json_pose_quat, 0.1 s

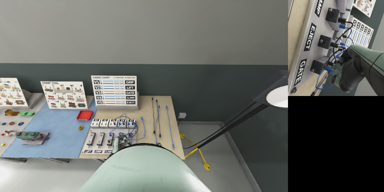R 360 119 87, 51 -75 -41, 83 56 0, 0, tips 21 48 129, 25 65 130, 8 53 81, -13 50 71. Base. Head 0 49. Camera 107 0 903, 66 0 -75, 0 -100 0
{"arm": {"position": [0.360, 0.119, 0.087], "rotation": [0.480, 0.394, 0.741, -0.253], "gripper": 0.000, "thumb": [0.021, 0.048, 0.129], "index": [0.025, 0.065, 0.130], "middle": [0.008, 0.053, 0.081], "ring": [-0.013, 0.050, 0.071]}, "base": [0.000, 0.000, 0.000], "head": [0.001, 0.851]}

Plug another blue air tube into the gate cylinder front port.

{"arm": {"position": [0.362, 0.117, 0.083], "rotation": [0.480, 0.393, 0.742, -0.254], "gripper": 0.002, "thumb": [0.022, 0.040, 0.129], "index": [0.024, 0.073, 0.130], "middle": [0.008, 0.053, 0.084], "ring": [-0.013, 0.048, 0.079]}}
